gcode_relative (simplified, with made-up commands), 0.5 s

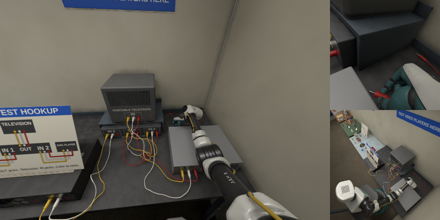R 629 -335 15, -14 32 -94, 97 24 -6, 0, tips 15 38 124, 16 58 125, 6 44 63, -10 42 56, -22 41 51. Base. Head -21 32. Camera 106 -37 628, 75 -31 -58, -36 -93 2

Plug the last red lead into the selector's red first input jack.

G91 G1 X0.3 Y-1.1 Z19.5 A7.0 B0.3 C-1.2 S0.0
M100 (thumb) -0.2 -7.5 2.6
M100 (index) -1.0 8.0 3.0
M100 (middle) 0.1 0.0 1.1
M100 (ring) -0.2 0.1 1.0
M100 (little) -0.5 1.3 0.0
